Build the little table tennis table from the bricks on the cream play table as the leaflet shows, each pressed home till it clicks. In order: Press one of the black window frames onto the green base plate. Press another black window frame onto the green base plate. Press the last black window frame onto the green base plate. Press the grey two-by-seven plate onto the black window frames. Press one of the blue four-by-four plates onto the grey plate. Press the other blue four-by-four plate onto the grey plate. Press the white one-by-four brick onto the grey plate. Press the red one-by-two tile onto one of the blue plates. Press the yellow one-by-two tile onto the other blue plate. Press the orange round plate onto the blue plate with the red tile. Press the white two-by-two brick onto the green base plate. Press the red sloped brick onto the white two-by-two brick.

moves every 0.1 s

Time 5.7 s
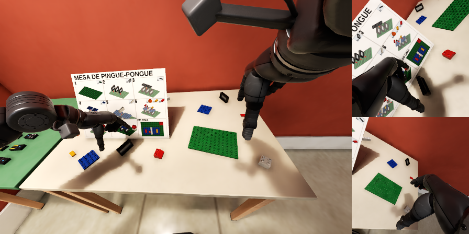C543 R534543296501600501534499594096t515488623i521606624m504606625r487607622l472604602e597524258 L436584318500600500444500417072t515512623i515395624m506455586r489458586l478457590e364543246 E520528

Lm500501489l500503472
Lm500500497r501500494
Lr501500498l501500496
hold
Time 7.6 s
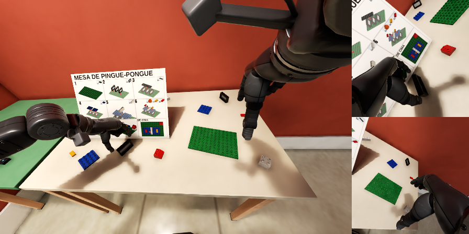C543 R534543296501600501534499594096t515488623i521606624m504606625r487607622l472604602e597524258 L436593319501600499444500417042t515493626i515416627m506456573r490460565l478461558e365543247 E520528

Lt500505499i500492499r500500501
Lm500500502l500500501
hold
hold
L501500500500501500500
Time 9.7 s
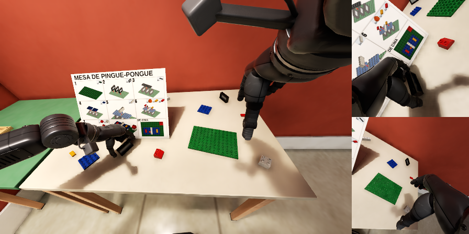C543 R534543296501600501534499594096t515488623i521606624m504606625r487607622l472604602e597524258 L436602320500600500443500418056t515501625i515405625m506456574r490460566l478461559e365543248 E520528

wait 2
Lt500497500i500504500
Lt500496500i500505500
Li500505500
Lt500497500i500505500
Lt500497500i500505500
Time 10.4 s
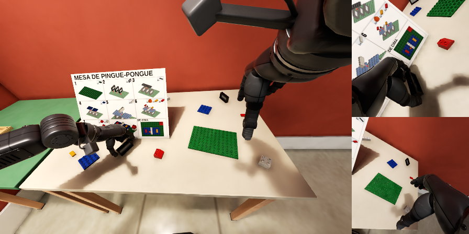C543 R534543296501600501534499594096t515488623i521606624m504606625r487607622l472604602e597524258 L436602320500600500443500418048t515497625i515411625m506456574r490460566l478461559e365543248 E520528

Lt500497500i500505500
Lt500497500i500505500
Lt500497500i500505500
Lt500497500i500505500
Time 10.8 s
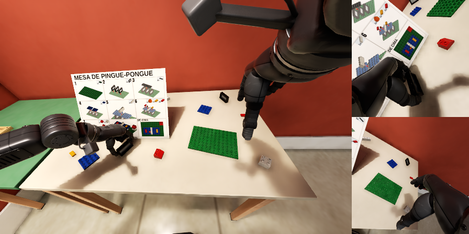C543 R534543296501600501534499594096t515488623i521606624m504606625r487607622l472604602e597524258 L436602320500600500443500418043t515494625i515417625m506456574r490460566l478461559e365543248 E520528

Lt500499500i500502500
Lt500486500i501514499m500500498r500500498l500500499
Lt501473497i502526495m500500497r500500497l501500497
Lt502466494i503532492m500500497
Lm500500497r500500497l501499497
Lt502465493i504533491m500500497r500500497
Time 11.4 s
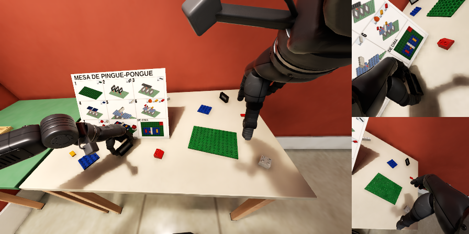C543 R534543296501600501534499594096t515488623i521606624m504606625r487607622l472604602e597524258 L436602320500600500443500418039t515492625i515420625m506456571r490460563l479461557e365543248 E520528

Lm500500497l500500498
Lt502466494m500500497r500500497l500500498
R501499499 L500498499
R503500502501500501500 L500493499m500500497r500500497l500499498
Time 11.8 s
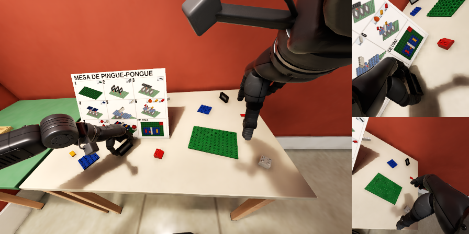C543 R534543296501600501534499594096t515488623i521606624m504606625r487607622l472604602e597524258 L436602319500600500443500418039t515492625i515420625m506456567r491460560l479460554e365543248 E520528

R505502506501499502500e507501495 L501487498
R508505511501499504500e513500490 L501479498m500500497r499499498l500499498
R510506515501498506500e515501488 L502472498
R513509519502498507500e519505486 L505470498
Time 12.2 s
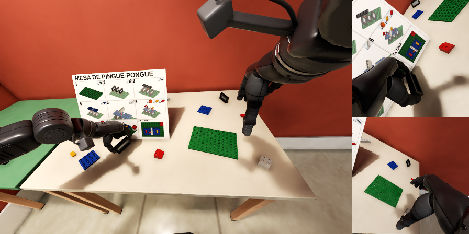C543 R536546301496600502533500594096t515488623i521606624m504606625r487607622l472604602e601525255 L437595319500600500443500418039t515492625i515420625m506456564r490459557l478459552e365543247 E520528

R515508522502497508500e518512489 L512471498500499500500m500499499r500499499l500499499
R516509524502497509500e516517492 L522478496500498500500
R515510524502498509500 L532488494499496500500
R515511523502498508500 L538493492499496500500r500498499
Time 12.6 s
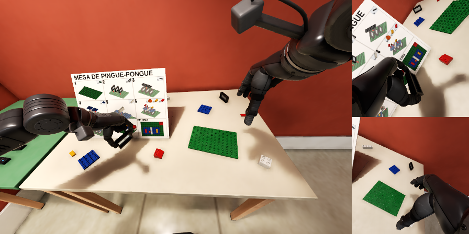C543 R541550310485599503529501596096t515488623i521606624m504606625r487607622l472604602e608530251 L444586318500600500445500416039t515492625i515420625m506455563r490459556l478458551e366546255 E520528

R514511522502498508500 L540495490500496500500
R514511522503497508500e509526498 L540495489501496500500
R514511522503497509500e507526499 L540495489500495500500
R515511523502498509500e507524498 L540495490500495500500
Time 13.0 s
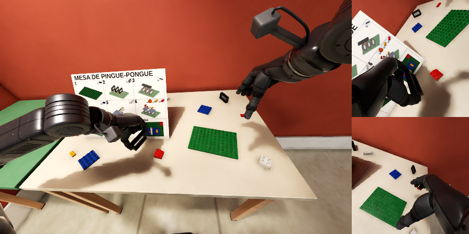C543 R546554319475597505526501597096t515488623i521606624m504606625r487607622l472604602e611540250 L458585315500600500450500413039t515492625i515420625m506455563r490457556l478458551e374556275 E520528

R514511523502498508500 L541495491500496500500e542518556
R514510523502498508500 L541495491500496500500e546511552
R513509522503497508500 L541495491500496500500
R514510522503497509500 L540497493500496500500
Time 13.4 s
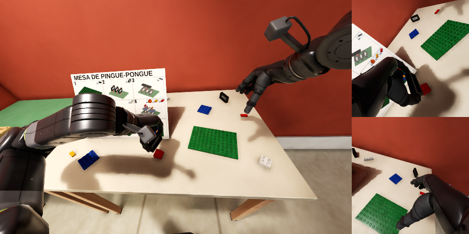C543 R551559330463593506522502598096t515488623i521606624m504606625r487607622l472604602e613547249 L476583311501600499456500410039t515492625i515420625m506455563r490457556l478458551e392561296 E520528

R514510523502498509500 L539498497500496500500e549500535
R514510524502498508500 L538500504500496500500e543492527
R513510524502498508500 L536500511500496500500e539492521
R513510523502497508500 L534501516500496500500e536497517
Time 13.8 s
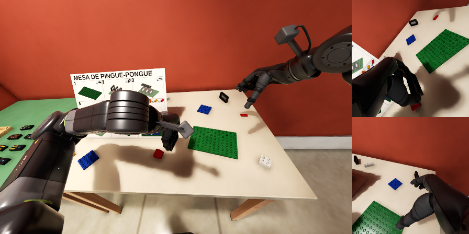C543 R555563338453588507518502598096t515488623i521606624m504606625r487607622l472604602e612553250 L490583311501600499461499408039t515492625i515420625m506455563r490457556l478458551e410559308 E520528

R513511522502498508500 L533502518500496500500e535501514
R513511523502498508500 L534503519501496500500e532495512
R512510523503498508500 L535504518501497500500e530490510
R512510523503497508500 L534504517501497499500e529493508
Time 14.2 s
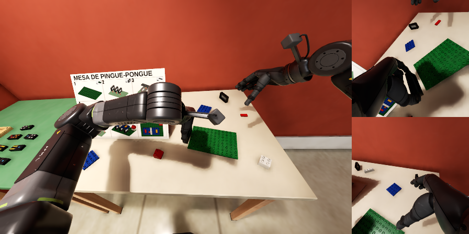C543 R561568349442581507514501599096t515488623i521606624m504606625r487607622l472604602e609558252 L505584320500600499466499406039t515492625i515420625m506455563r490457556l478458551e423557313 E520528

R512509524502497508500 L532506516500497499500
R512509522502498508500 L523512512500497499500
R511508520502499507500 L513519507
R509507515502499506500 L505521502
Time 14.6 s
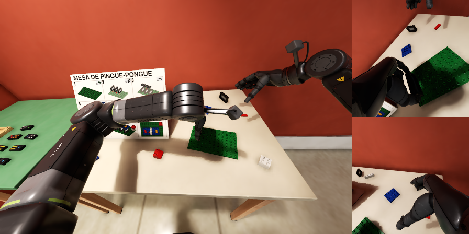C543 R565572359433574507510500599096t515488623i521606624m504606625r487607622l472604602e604562257 L515590325500600499470499405039t515492625i515420625m506455563r490457556l478458551e432559315 E520528

R506504511501499504500 L501518500
R503502506 L499511499
hold
hold
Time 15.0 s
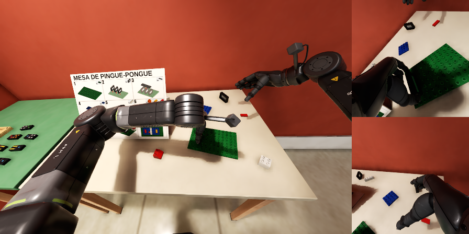C543 R567573362430571507509500600096t515488623i521606624m504606625r487607622l472604602e601562260 L516595325501600499470499405039t515492625i515420625m506455563r490457556l478458551e431562314 E520528

hold
hold
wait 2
R499498498 L499499499
R499497497
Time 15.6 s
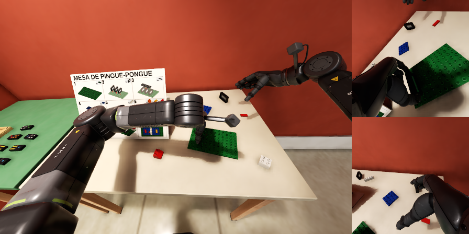C543 R567573362430571507509500600096t515488623i521606624m504606625r487607622l472604602e601562260 L515595325501600499470499405039t515492625i515420625m506455563r490457556l478458551e431562314 E520528

L499499499
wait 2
L500500500
R499499499 L500501500
L499503500501500501500
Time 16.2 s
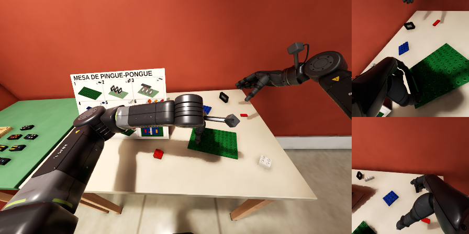C543 R567573362430571507509500600096t515488623i521606624m504606625r487607622l472604602e602562259 L515595326501600499470499405039t515492625i515420625m506455563r490457556l478458551e431563314 E520528

L499505499
L499505499
L500505500
L499504500
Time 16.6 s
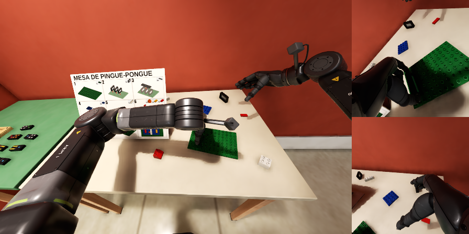C543 R567573362430571507509500600096t515488623i521606624m504606625r487607622l472604602e601562259 L515597326500600500470500405039t515492625i515420625m506455563r490457556l478458551e431564314 E520528

hold
L500500499
Lt501466494
hold
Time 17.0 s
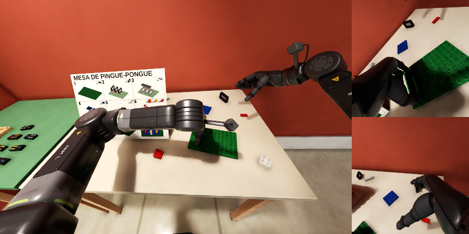C543 R567573362430571507509500600096t515488623i521606624m504606625r487607622l472604602e602562259 L515599326500600500470500405039t515492625i515420625m506455563r490457556l478458551e431564314 E520528

hold
L499499499
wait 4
L500499499500501500500
hold
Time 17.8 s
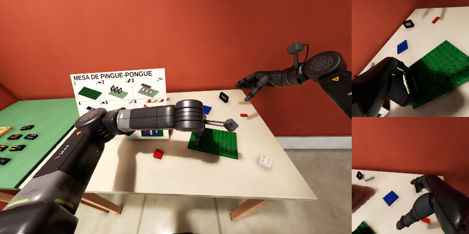C543 R567573362430571507509500600096t515488623i521606624m504606625r487607622l472604602e601562259 L515599326500600500469500405039t514492625i515420625m506455563r490457556l478458551e431564314 E520528

hold
L499500499
hold
L500500499
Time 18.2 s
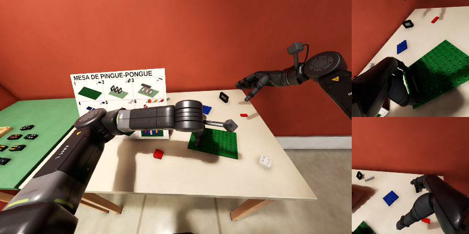C543 R567573362430571507509500600096t515488623i521606624m504606625r487607622l472604602e601562259 L515599326500600500469500405039t514492625i515420625m506455563r490457556l478458551e431564314 E520528

L500500499
hold
L499501499
hold
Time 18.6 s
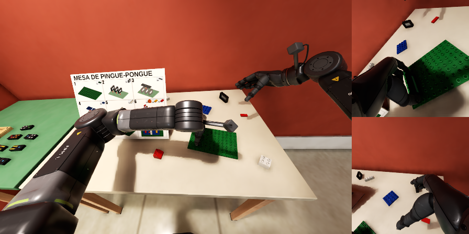C543 R567573362430571507509500600096t515488623i521606624m504606625r487607622l472604602e601562259 L515599326500600500469500405039t514492625i515420625m506455563r490457556l478458551e431565314 E520528

hold
L500499499
Lt503466494
hold
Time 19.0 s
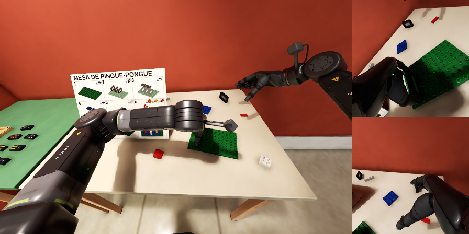C543 R567573362430571507509500600096t515488623i521606624m504606625r487607622l472604602e601562259 L515599326500600500469500405039t514492625i515420625m506455563r490457556l478458551e431564314 E520528

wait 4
L500499498
hold
hold
hold
L499500499
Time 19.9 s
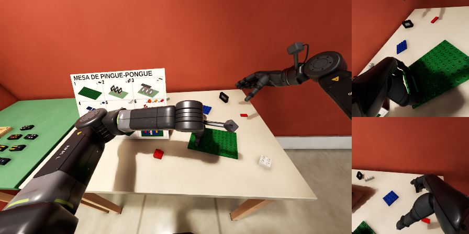C543 R567573362430571507509500600096t515488623i521606624m504606625r487607622l472604602e601562259 L515599325500600500469500405039t514492625i515420625m506455563r490457556l478458551e431564314 E520528

L499501499
L499502499t504466494
L500502499
L500503499
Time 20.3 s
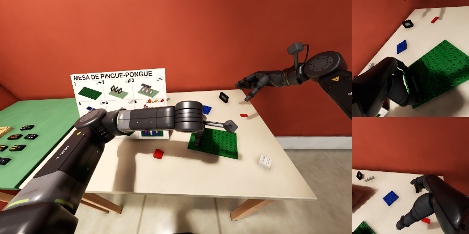C543 R567573362430571507509500600096t515488623i521606624m504606625r487607622l472604602e602562259 L515599326500600500469500405039t514492625i515420625m506455563r490457556l478458551e431565314 E520528

hold
L500502499
L499501498
hold
L499500499
L500499500
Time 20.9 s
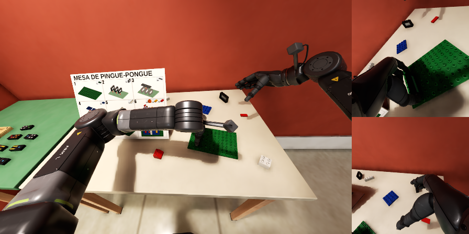C543 R567573362430571507509500600096t515488623i521606624m504606625r487607622l472604602e601562259 L515599325500600500469500405039t514492625i515420625m506455563r490457556l478458551e431565314 E520528

hold
L500499499501499500500
L501498499
L501499499
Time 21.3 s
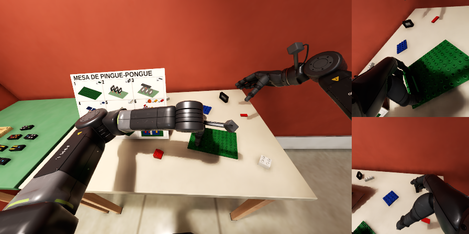C543 R567573362430571507509500600096t515488623i521606624m504606625r487607622l472604602e601562259 L515599325500600500470500405039t515492625i515420625m506455563r490457556l478458551e431565314 E520528

L501501500
L500503499
L500504499
L499504500
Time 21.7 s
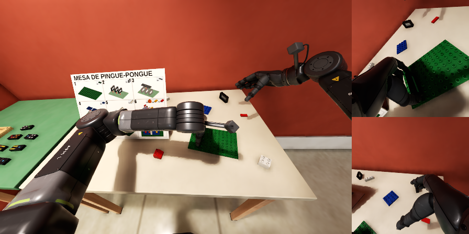C543 R567573362430571507509500600096t515488623i521606624m504606625r487607622l472604602e602562260 L516600326500600500470500405039t515492625i515420625m506455563r490457556l478458551e432565314 E520528

L499505500
hold
hold
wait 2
L499504499499500501500
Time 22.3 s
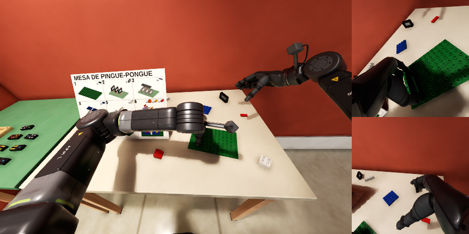C543 R567573362430571507509500600096t515488623i521606624m504606625r487607622l472604602e601562260 L516600326500600500470500405039t515493625i515421625m506455563r490457556l478458551e431565314 E520528

L499506499
L499507499
L499507499
L499508499499500501500
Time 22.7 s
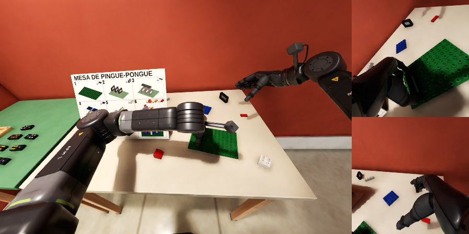C543 R567573362430571507509500600096t515488623i521606624m504606625r487607622l472604602e601562260 L516601326500600500470500405039t515492625i514421625m506455563r490457556l478458551e432566314 E520528

L499510499498500501500
L499511499497500501500
L498511499497500501500
L498512498497501502500
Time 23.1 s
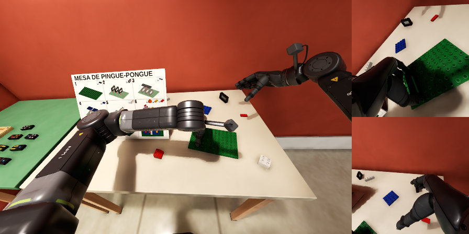C543 R567573362430571507509500600096t515488623i521606624m504606625r487607622l472604602e601562260 L516601327500600497470497405040t515493624i514421625m506455563r490457556l478458551e432566315 E520528

hold
L498512498498500502500
hold
hold
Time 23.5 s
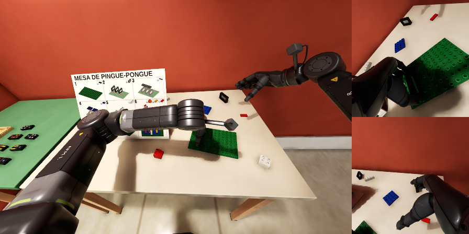C543 R567573362430571507509500600096t515488623i521606624m504606625r487607622l472604602e601562260 L516601327499600496469496405040t515493624i514421624m506455563r490457556l478458551e432566315 E520528

R500499500 L500499500500500500500
hold
hold
R499497498
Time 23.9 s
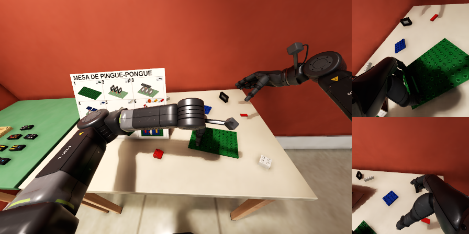C543 R567573362430571507509500600096t515488623i521606624m504606625r487607622l472604602e601562260 L516600326499600497469496405040t516493624i515422625m506455563r490457556l478458551e432565314 E520528

hold
Lt501468495i503529494
Lt500485499i501513498
Lt500501500i501500500
Li501499500
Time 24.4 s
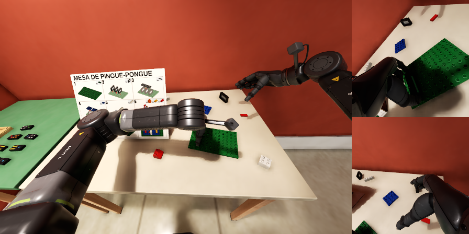C543 R567573362430571507509500600096t515488623i521606624m504606625r487607622l472604602e601562259 L516601326499600497469497405042t515495624i514419625m506455563r490457556l478458551e432566314 E520528

L499501499t500502500i500499500
Lt500502500i500499500
Lt500504500i500497500
Lt500507500i500488500m500501505r500502504l500502504
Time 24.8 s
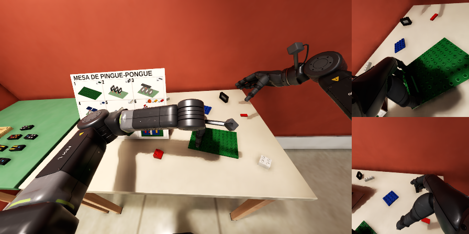C543 R567573362430571507509500600096t515488623i521606624m504606625r487607622l472604602e601562259 L516601326499600496469496405046t515497624i515417625m506455563r490457556l478458551e432566314 E520528

Li500488501m500502507l500501503
Lt500501500m500502507r500502507l501502506
Lm500500506l500501503
Lm500499504r500500504l500500503
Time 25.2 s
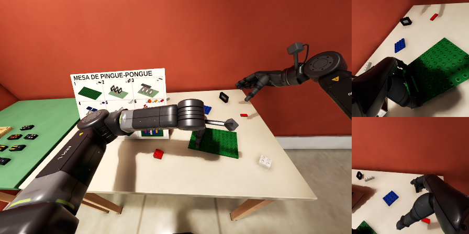C543 R567573362430571507509500600096t515488623i521606624m504606625r487607622l472604602e601562259 L516601326499600496469496405055t515501624i515405626m506457572r490460563l478460556e432566314 E520528

Lm500499503r500500502l500500502
Lr500500502
Lr500500502
Ll501500501
L499498499
L499494499
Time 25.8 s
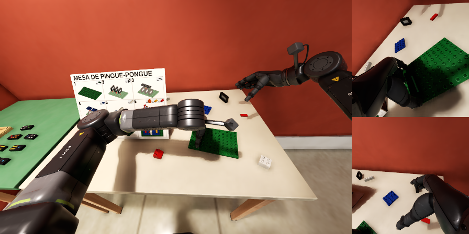C543 R567573362430571507509500600096t515488623i521606624m504606625r487607622l472604602e601562259 L516601326499600496469496405055t515501624i515405626m506456574r490459566l479460559e432566314 E520528

L499489499
L499484498
L498479498
L497476498
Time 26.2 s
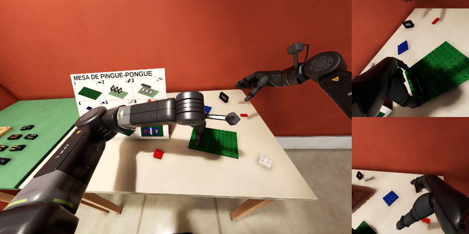C543 R567573362430571507509500600096t515488623i521606624m504606625r487607622l472604602e601562259 L515595326499600496469496405055t515501624i515405626m506456574r490459566l479460559e432563314 E520528

L497474497
L496474497501501500500
L495474498502501499500
L495476498502501499500e495487500
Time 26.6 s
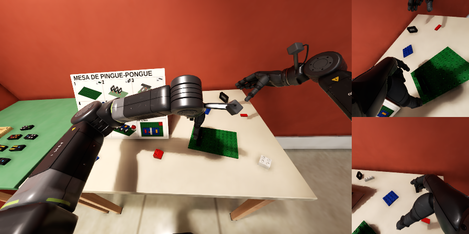C543 R567573362430571507509500600096t515488623i521606624m504606625r487607622l472604602e601562259 L514584325500600498468498405055t515501624i515405626m506456574r490459566l479460559e432558315 E520528

L495480498501501499500
L496484498501501499500
L496489499
L498493499
